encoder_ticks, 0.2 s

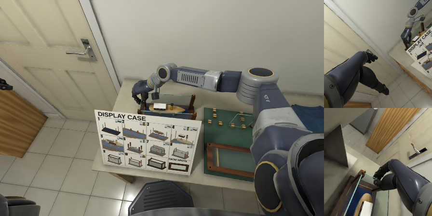R joints 20 73 -99 66 103 -40 -37, 542 33 952, -1 7 -100, 32 95 7, 0, tips 14 39 124, 23 52 126, 6 54 125, -10 42 57, -22 41 51. L joints 93 68 -43 101 99 -95 -26, 382 407 1231, 18 -11 -98, -85 49 -21, 96, tips 15 12 123, 21 -106 124, 4 -106 125, -13 -107 122, -28 -104 102. Torso joints 691. Base. Head -9 56. Camera 104 -8 1539, 54 -8 -84, -15 -99 0
2278,2874,922,2800,3216,1597,1632,0,14,39,124,23,52,126,6,54,125,-10,42,57,-22,41,51,3103,2823,1554,3202,3175,969,1754,96,15,12,123,21,-106,124,4,-106,125,-13,-107,122,-28,-104,102,691,0,0,2048,1951,2691

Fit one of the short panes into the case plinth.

2276,2866,920,2794,3214,1603,1626,0,15,50,121,22,46,124,6,48,122,-10,43,56,-21,41,51,3103,2823,1554,3202,3176,969,1754,96,15,12,123,21,-106,124,4,-106,125,-13,-107,122,-28,-104,102,691,0,0,2048,1951,2691
